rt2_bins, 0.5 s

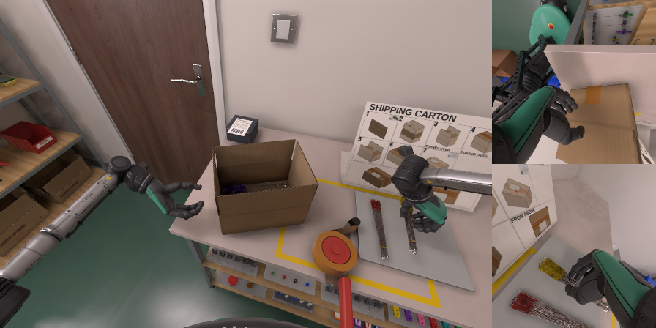R 395 -484 895, 8 -4 -100, -31 -95 1, 14, tips 16 32 124, 21 62 126, 4 61 125, -13 59 122, -28 57 109. L 443 142 928, 16 -99 -3, 54 6 84, 36, tips 15 -21 124, 21 -72 125, 4 -72 125, -12 -73 122, -28 -74 109. Base. Head 0 45. Camera 91 0 1434, 69 0 -72, 0 -100 0

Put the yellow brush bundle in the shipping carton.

0 133 153 177 133 123 113 255 128 128 128 128 128 128 128 128 128 129 127 128 128 128 128 128 128 128 128 128 128 160 128 128 128 128 128 128 128 128 128 128 128 128 128 128 128 128 128 128 128 128
